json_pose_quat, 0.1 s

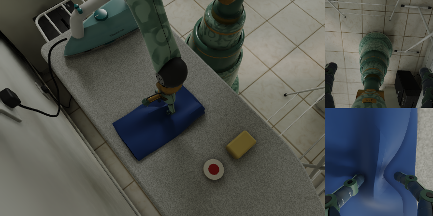R 200 -491 906, -1 -10 -99, -99 10 0, 31, tips 0 -21 97, 0 21 97. L 357 -25 1144, 0 0 -100, 0 -100 0, 83, tips 0 50 96, 0 -49 97. Camera 383 -651 1533, -27 23 -94, 63 77 1
{"right": {"position": [0.200, -0.491, 0.906], "rotation": [0.038, 0.670, -0.741, 0.035], "gripper": 0.031, "thumb": [0.000, -0.021, 0.097], "index": [0.000, 0.021, 0.097]}, "left": {"position": [0.357, -0.025, 1.144], "rotation": [0.001, -1.000, 0.000, 0.001], "gripper": 0.083, "thumb": [0.000, 0.050, 0.096], "index": [0.000, -0.049, 0.097]}}

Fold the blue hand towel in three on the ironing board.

{"right": {"gripper": 0.024, "thumb": [0.000, -0.015, 0.097], "index": [0.000, 0.015, 0.097]}, "left": {"rotation": [0.002, -1.000, 0.000, 0.001]}}
